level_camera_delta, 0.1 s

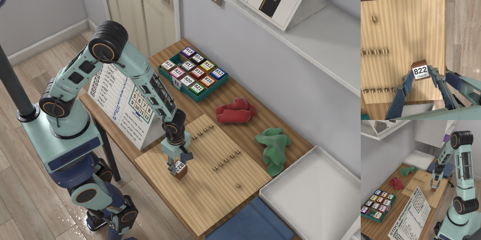R -62 1353 796, 0 100 0, -66 0 -75, 48. Base. Camera 2251, -3 80 60, 100 4 0

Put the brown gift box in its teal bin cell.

R500472500500500500496
